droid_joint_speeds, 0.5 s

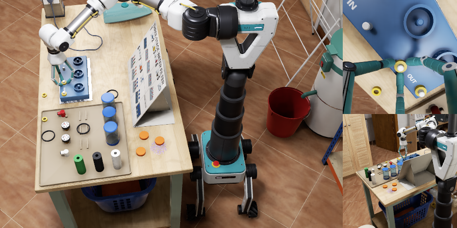R joints 88 136 -111 87 92 -68 -79, -92 -813 909, 0 0 -100, 87 50 0, 23, tips 0 -16 200, 16 10 200, -15 10 200. Torso joints 449. Base. Camera 1321 -378 2414, -62 4 -78, 5 100 1

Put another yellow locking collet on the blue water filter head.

[-0.07, -0.03, 0.14, 0.03, 0.03, -0.09, 0.05, 0.77, 0.000, -0.018, 0.000, 0.014, 0.006, 0.000, -0.014, 0.008, 0.000, 0.000, 0.000, 0.000, 0.000]
